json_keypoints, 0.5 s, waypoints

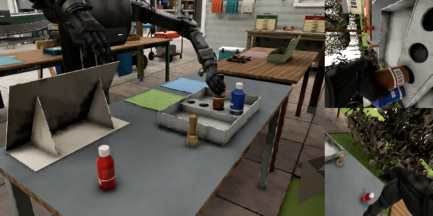R 440 -360 1140, 0 0 -100, 100 0 0, 81, tips 13 -10 103, 18 89 104, 3 89 105, -11 90 102, -24 88 86. L 597 169 928, 74 3 -67, -5 100 -2, 39, tips 13 -16 104, 16 -69 105, 3 -66 105, -10 -61 102, -23 -61 92. Base. Camera 979 -810 1260, -54 76 -37, 82 58 0
{"right": {"points": [440.3, -360.4, 1259.8, 389.7, -360.2, 1139.9, 490.3, -360.2, 1139.7], "thumb": [12.5, -10.3, 103.3], "index": [17.8, 89.0, 104.3], "middle": [3.3, 89.5, 105.3], "ring": [-10.6, 89.9, 102.2], "little": [-23.7, 87.8, 85.8]}, "left": {"points": [508.0, 165.7, 1008.6, 595.3, 198.6, 927.4, 598.4, 139.4, 928.4], "thumb": [13.0, -15.6, 104.5], "index": [16.4, -69.0, 105.4], "middle": [3.1, -66.0, 104.9], "ring": [-10.3, -61.1, 101.8], "little": [-23.4, -60.8, 92.2]}, "base": [0.0, 0.0, 0.000]}

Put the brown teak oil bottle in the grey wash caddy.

{"right": {"points": [440.0, -360.5, 1259.8, 389.6, -360.3, 1139.8, 490.2, -360.3, 1139.7]}, "left": {"points": [511.7, 166.3, 988.6, 598.3, 193.3, 906.9, 600.7, 148.6, 906.9], "thumb": [14.8, -56.5, 86.5], "index": [16.4, -39.9, 98.4], "middle": [4.0, -53.5, 101.8], "ring": [-9.9, -57.6, 100.9], "little": [-23.0, -60.2, 92.2]}, "base": [0.2, -0.1, 0.000]}
